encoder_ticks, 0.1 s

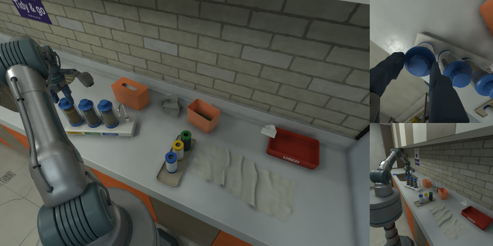R joints -61 55 66 0 59 -152, 369 615 210, 0 0 -100, 55 -84 0, 56. Torso joints 391. Base. Camera 49 -263 901, 56 33 -76, 53 -85 1
1353,2672,2797,2050,2721,315,56,391,0,0,2048

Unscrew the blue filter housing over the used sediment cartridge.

1348,2662,2819,2050,2709,507,56,391,0,0,2048
